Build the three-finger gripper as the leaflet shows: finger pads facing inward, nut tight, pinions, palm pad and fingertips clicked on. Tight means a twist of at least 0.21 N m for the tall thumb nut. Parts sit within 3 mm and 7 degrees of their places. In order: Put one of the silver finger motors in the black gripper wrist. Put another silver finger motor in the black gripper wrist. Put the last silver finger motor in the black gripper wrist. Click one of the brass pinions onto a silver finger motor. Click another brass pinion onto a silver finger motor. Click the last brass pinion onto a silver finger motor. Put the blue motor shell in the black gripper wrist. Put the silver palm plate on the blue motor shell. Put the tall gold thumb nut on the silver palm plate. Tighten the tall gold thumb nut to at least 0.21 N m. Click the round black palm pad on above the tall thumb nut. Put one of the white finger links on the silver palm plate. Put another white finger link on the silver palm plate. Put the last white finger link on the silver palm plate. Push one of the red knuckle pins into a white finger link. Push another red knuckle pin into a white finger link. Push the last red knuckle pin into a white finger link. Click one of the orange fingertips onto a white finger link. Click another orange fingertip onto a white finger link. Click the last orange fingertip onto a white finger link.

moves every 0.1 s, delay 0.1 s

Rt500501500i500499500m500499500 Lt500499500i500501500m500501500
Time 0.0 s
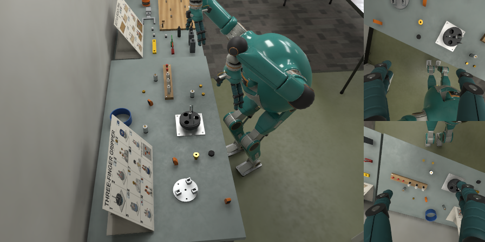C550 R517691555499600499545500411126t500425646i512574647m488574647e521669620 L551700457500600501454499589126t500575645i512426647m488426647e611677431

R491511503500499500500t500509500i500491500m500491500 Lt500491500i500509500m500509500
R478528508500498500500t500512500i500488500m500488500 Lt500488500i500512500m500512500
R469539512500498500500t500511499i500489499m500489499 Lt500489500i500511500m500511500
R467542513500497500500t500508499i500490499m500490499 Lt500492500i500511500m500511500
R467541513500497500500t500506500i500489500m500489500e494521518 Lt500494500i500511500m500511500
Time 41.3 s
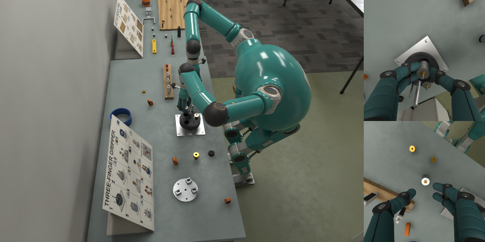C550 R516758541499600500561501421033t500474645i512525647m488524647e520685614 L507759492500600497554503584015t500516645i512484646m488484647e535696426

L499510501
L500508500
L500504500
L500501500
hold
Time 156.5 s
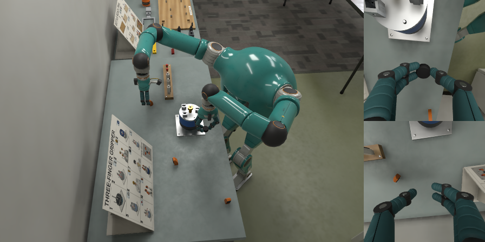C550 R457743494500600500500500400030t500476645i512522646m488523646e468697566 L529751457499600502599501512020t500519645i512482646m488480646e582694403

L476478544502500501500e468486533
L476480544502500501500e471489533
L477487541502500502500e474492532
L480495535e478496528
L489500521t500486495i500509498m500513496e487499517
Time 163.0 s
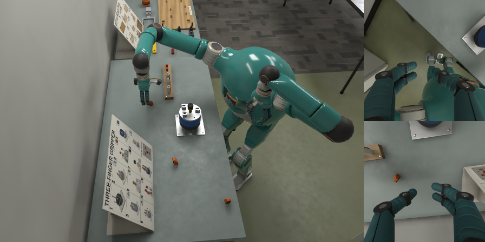C550 R457743494500600500500500400030t500476645i512522646m488523646e468697566 L581721444500600501433499574030t500524645i512477647m488477646e637684399

B494488466
B490483450
B488480440
B487479436
B488480438
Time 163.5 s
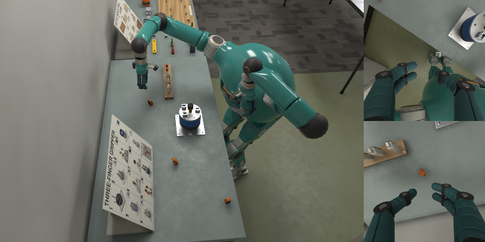C550 R452743528500600500484500401030t500476645i512522646m488523646e473697593 L566721458500600501446499584030t500524645i512477647m488477646e616684402

B489482445
B492486458
B495491474
hold
hold
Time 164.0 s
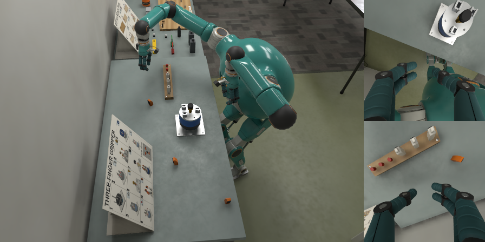C550 R453743561500600500468500405030t500476645i512522646m488523646e486697625 L554721473500600500460500592030t500524645i512477647m488477646e592684412

R515506490500494500500 B500500500
R529513483500489500500
R534516481500487500500
R534515479500487500500
R534515478500487499500
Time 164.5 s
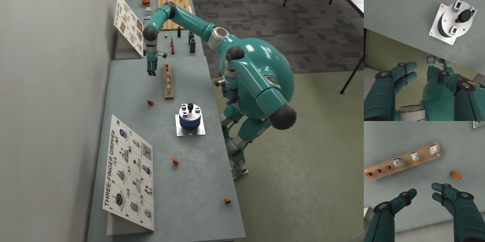C550 R464749553500600500484500401030t500476645i512522646m488523646e485698624 L554721473500600501460499592030t500524645i512477647m488477646e592684412

R534515479500487499500
R534515480500487499500e494499484
R532514481500487500500
R520508488500492500500
hold
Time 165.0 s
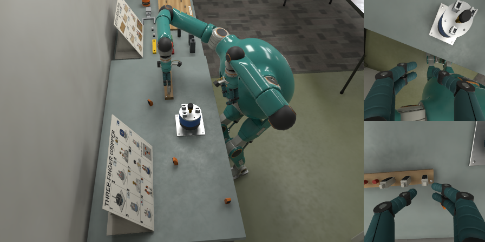C550 R481756542500600500506500400030t500476645i512522646m488523646e481698616 L554721473500600501460499592030t500524645i512477647m488477646e591684412

hold
hold
hold
hold
R500512501500501500500
R501523502500502500500
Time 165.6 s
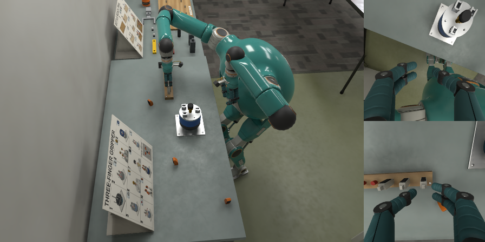C550 R482757541500600500508500400030t500476645i512522646m488523646e481698615 L554721473500600501460499592030t500524645i512477647m488477646e591684412

R501525501
R501521500
R500512500
R500504500
hold
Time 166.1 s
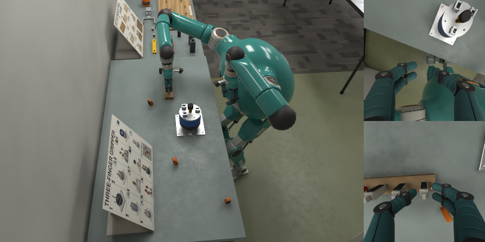C550 R482767542500600501506501400030t500476645i512522646m488523646e480703615 L554721473500600501460499592030t500524645i512477647m488477646e591684412

Rt500503500i500497500m500496500
Rt500511500i500490500m500489500
Rt500504500i500499500m500498500
Rt500506498i500496499m500495498
Rt500502500i500498500m500497500
Rt500503501i500497501
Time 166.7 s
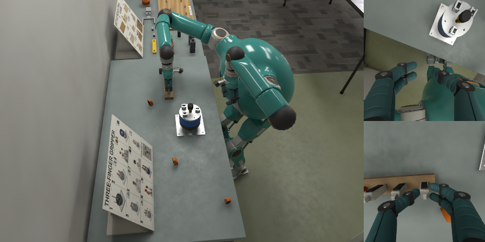C550 R482767542500600500506500400018t500483645i512518646m488517646e480703615 L554721473500600501460499592030t500524645i512477647m488477646e591684412

R500499500t500497501i500497501m500502501
R500496500t500502499i500499499m500498499
R500492500t500512495i500493497m500491497
R500485500t500517493i500489495m500487495
R500482500i500489496
